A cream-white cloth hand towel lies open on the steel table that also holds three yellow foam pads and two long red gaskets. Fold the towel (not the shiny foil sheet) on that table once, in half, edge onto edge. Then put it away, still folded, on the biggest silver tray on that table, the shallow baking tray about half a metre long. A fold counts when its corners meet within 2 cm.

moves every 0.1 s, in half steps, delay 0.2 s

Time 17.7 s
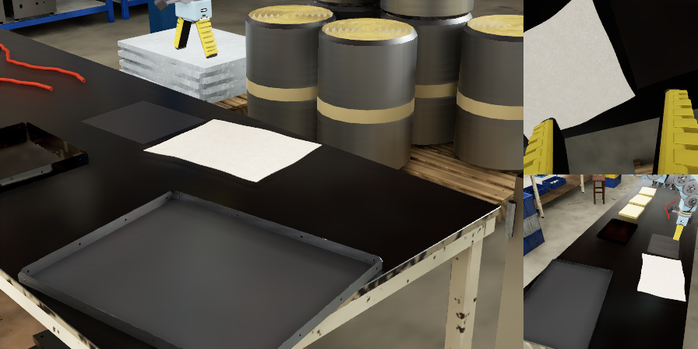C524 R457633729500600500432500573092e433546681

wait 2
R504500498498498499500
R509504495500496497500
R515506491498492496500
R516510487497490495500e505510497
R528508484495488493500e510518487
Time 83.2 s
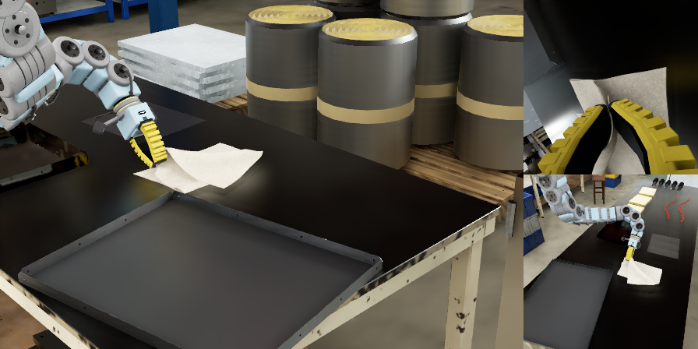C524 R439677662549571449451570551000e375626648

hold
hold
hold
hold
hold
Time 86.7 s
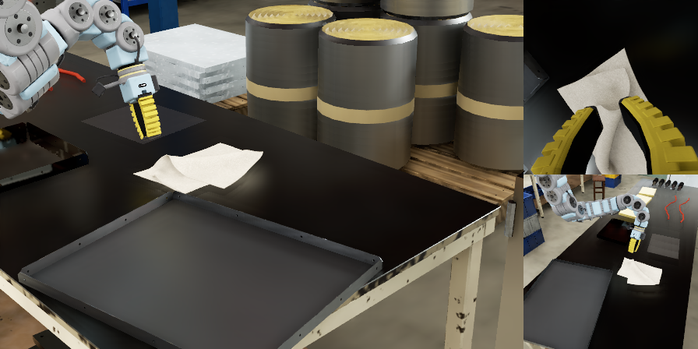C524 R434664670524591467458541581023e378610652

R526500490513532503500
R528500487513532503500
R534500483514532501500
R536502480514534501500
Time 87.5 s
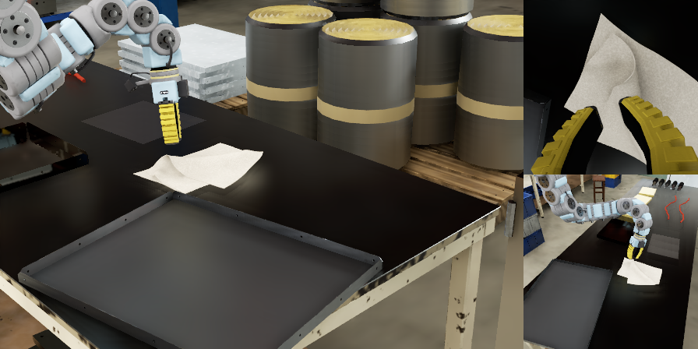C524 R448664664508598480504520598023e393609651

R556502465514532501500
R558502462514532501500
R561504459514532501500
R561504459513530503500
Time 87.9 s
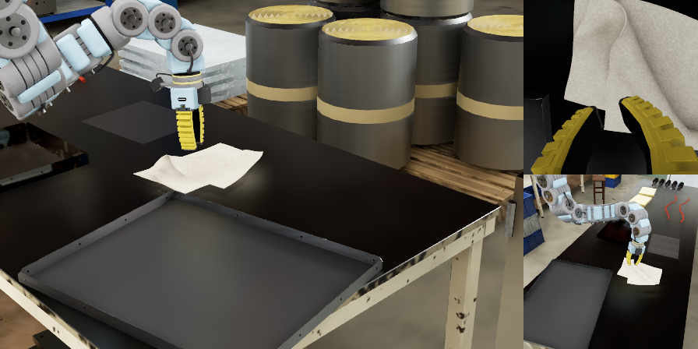C524 R460665656503599490527509596023e403608647

R557502461512526501500
R542500472508520499500
R518502486
hold
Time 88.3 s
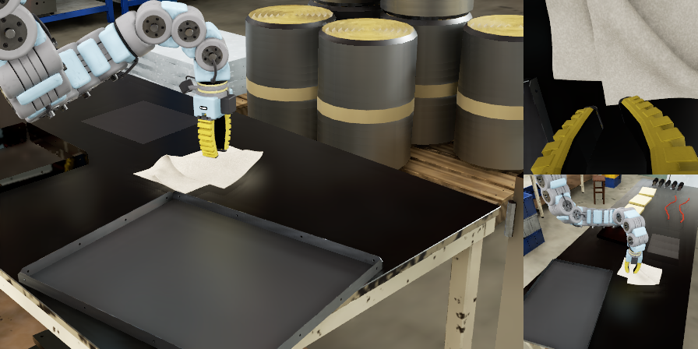C524 R473665648500600499548501588023e416609642

R499500502500500500500
hold
R498516499500500500527
R498542496
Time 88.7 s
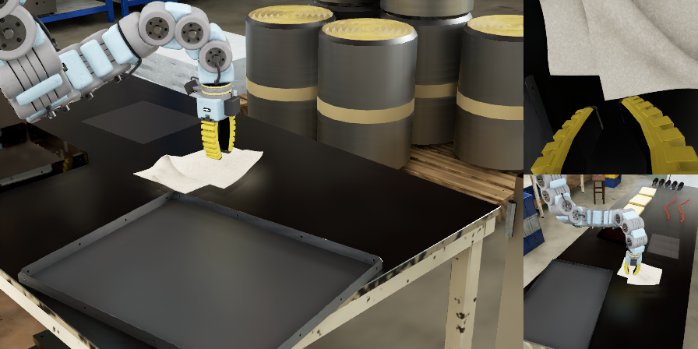C524 R474665647500600500549500587023e418610641

R498560493500502500500e496542482
R500564497e498544480
R500556500
R499544502
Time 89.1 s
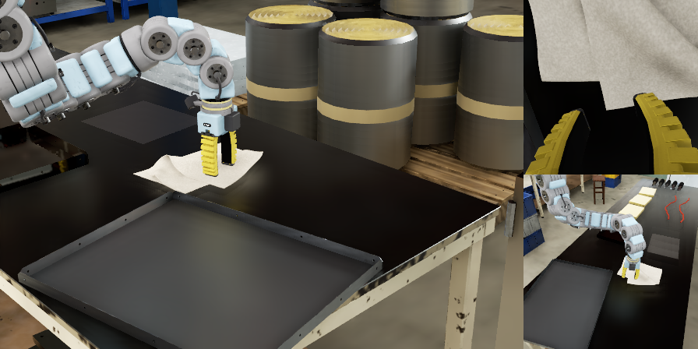C524 R474676646500600500550500587051e418615639

R499530502
R500512500
hold
hold
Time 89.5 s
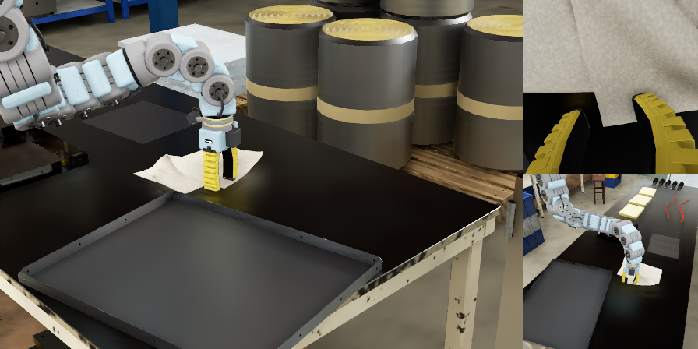C524 R474683647500600501550499587050e418620636

hold
R505510507497500500460
R510510516497500500460
R514510524500500500460
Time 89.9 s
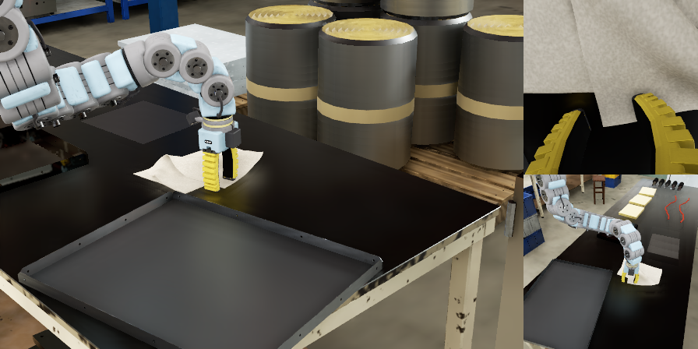C524 R474683647501600501550499587050e418620636

R511508519499500502468
R504506511
hold
hold
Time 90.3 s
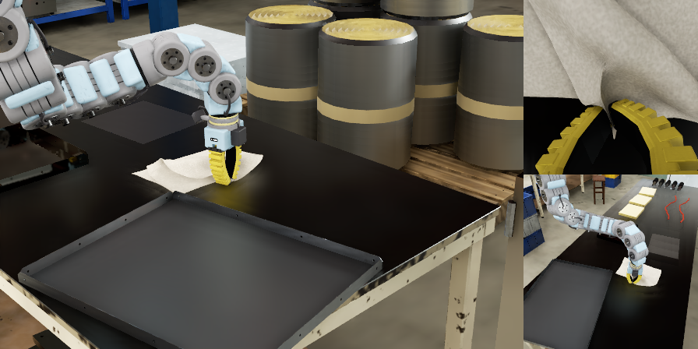C524 R477684651500600500550500587001e422620637

hold
hold
hold
hold
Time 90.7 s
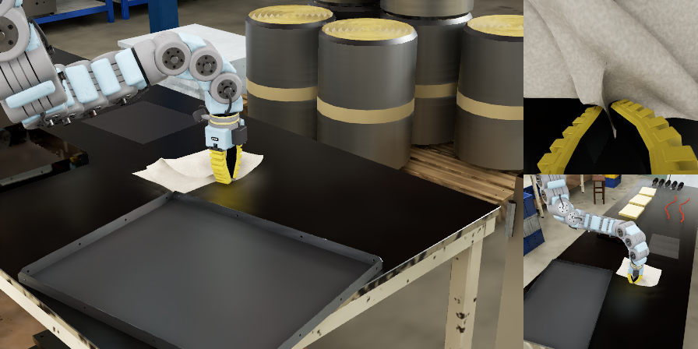C524 R477684652500600500550500587001e422620637

hold
hold
hold
hold
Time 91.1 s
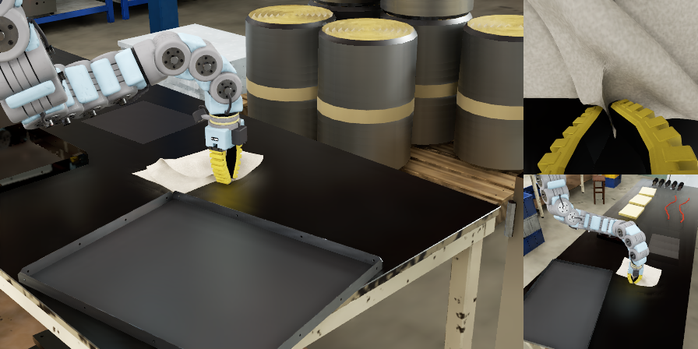C524 R477684652500600500550500587000e422620637

hold
hold
hold
hold
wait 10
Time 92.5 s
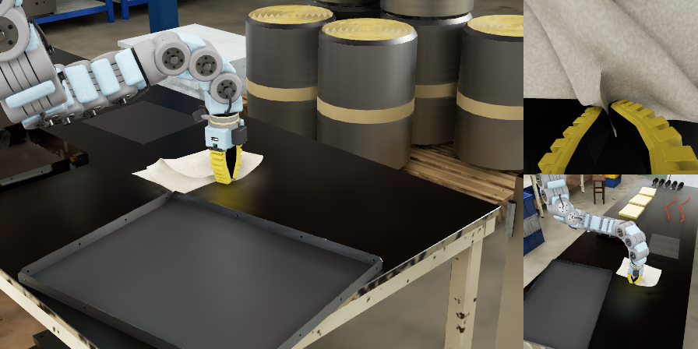C524 R477684652500600500550500587000e422620637

R502482507497496498500
R506458515495488493500
R511444524495482491500
R512444527490478490500
R508458529486472489500
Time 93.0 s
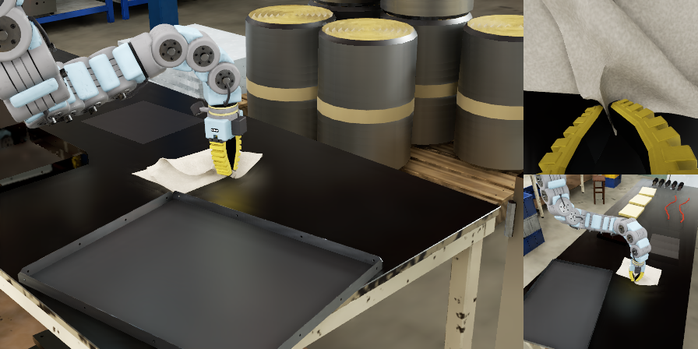C524 R478678654503600499545500589000e421618639

R505474532486470489500
R504482531486470489500
R505484529484470488500
R501488531483470489500
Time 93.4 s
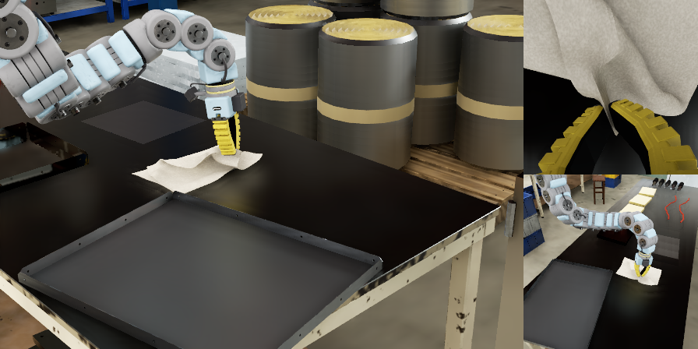C524 R480670660513599491526506596000e420614645

R498490532483470489500
R500490536483470492500
R499488540483472492500
R499488540482472491500
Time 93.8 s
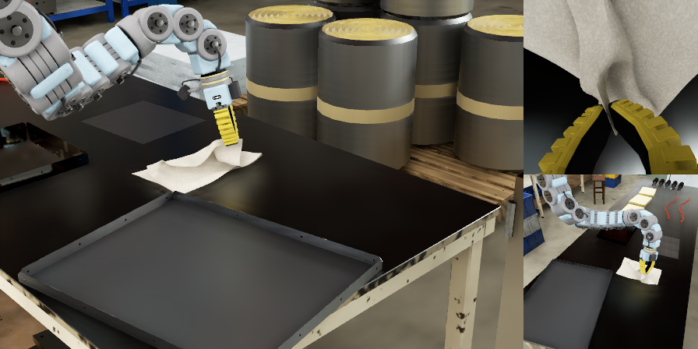C524 R480667667524595482504517598000e416614649

R493492538483474492500
R497496523491484495500
hold
hold
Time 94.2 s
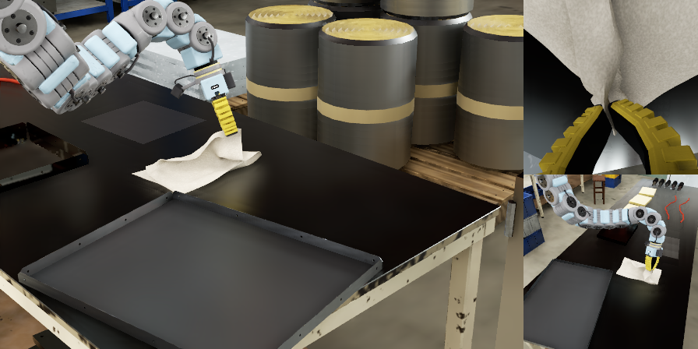C524 R479665676533591475486531594000e415613654

hold
hold
hold
hold
hold
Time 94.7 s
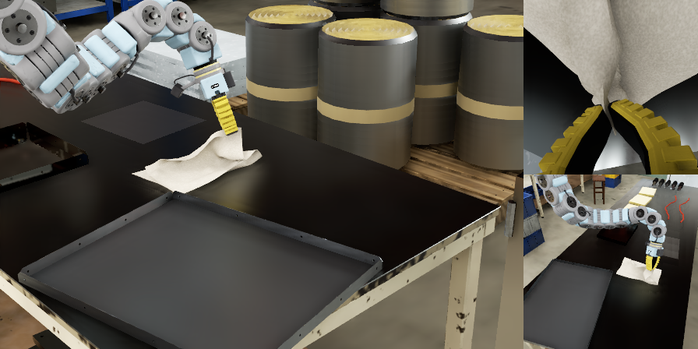C524 R479665676534591476486530594000e415613655

hold
hold
hold
hold
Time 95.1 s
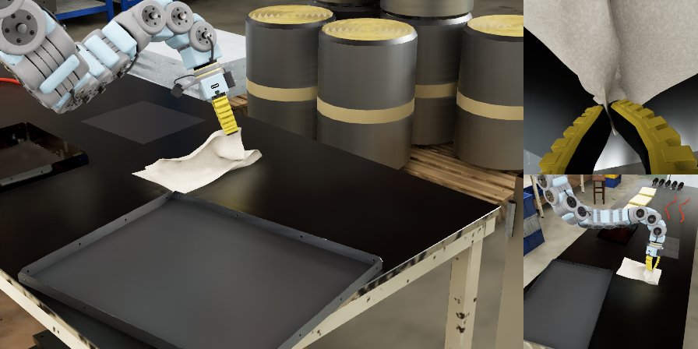C524 R479665676534591476486530594000e415613655

hold
hold
hold
hold
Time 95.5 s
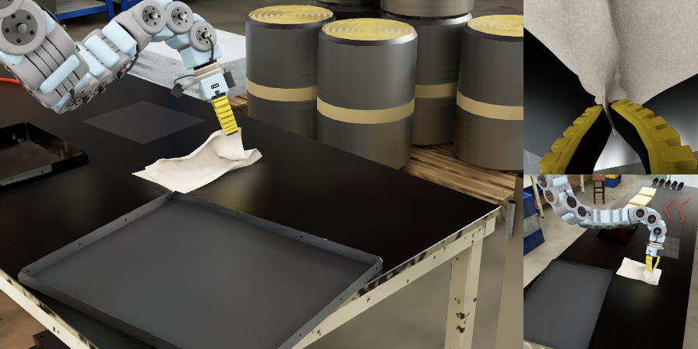C524 R479665676534591476486530594000e415613655

hold
hold
hold
hold
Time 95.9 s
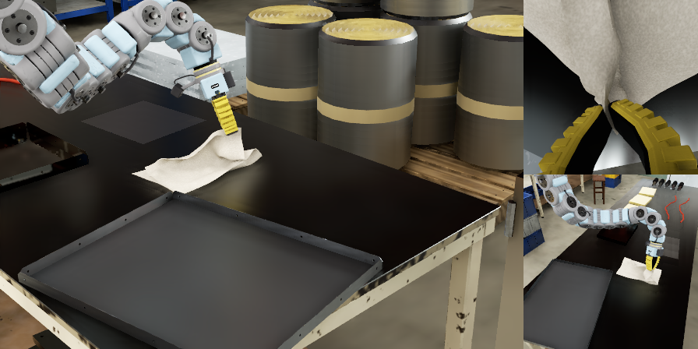C524 R479665676534591476486530594000e415613655

hold
hold
hold
hold
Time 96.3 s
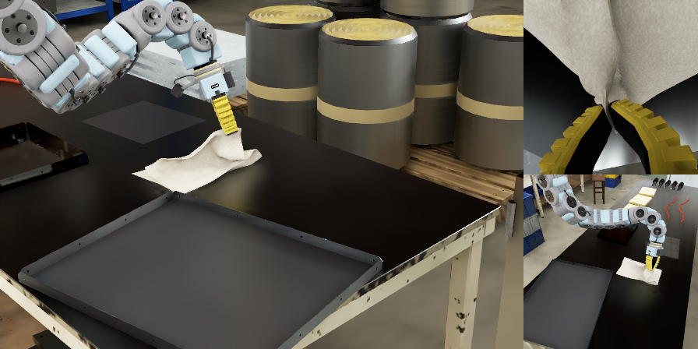C524 R479665676534591476486530594000e415613655

hold
hold
hold
hold
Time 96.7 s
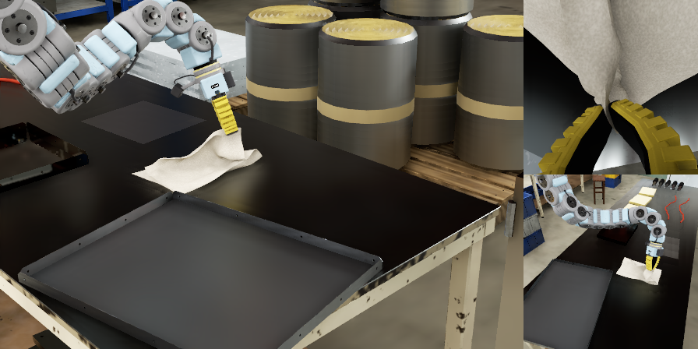C524 R479665676534591476486530594000e415613655

hold
hold
hold
hold
hold
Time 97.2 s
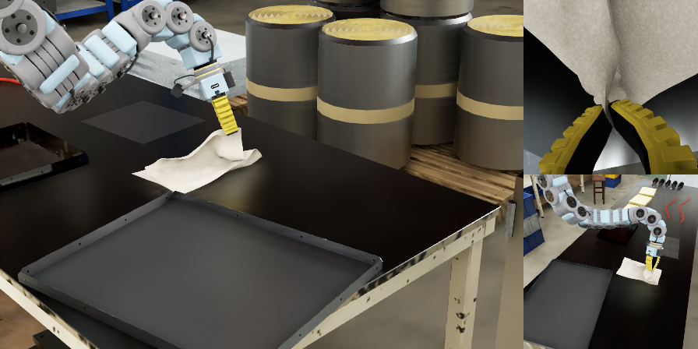C524 R479665676534591476486530594000e415613655

hold
hold
hold
hold
